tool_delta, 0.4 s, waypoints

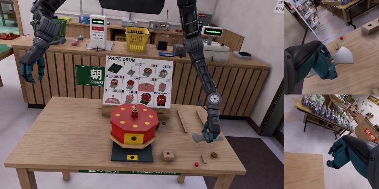R -414 374 754, 0 100 0, -44 0 -90, 22, tips 15 29 124, 24 66 126, 7 65 125, -10 41 66. L 415 673 810, -14 99 -1, -10 0 100, 16, tips 17 -25 107, 18 -67 108, 6 -45 63, -10 -43 56. Base. Camera 1516, 5 47 88, 99 -10 0

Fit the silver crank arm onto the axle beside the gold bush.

R500500500t500500500i500500500m500500500r500499500 L557503348500500501485t500493497i501509496m500500500r500500500 B500500500
